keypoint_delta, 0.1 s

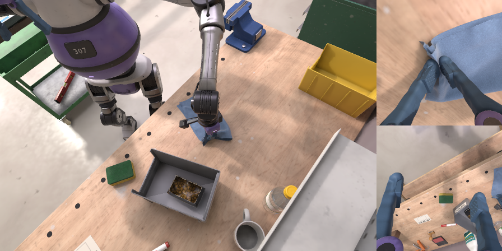R -476 362 492, 0 100 0, 100 0 6, 100. L -5 754 344, 2 100 -4, -41 4 91, 2. Camera 783, -10 89 45, 99 11 0

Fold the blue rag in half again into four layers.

R500500500 L494488512502501495506498487
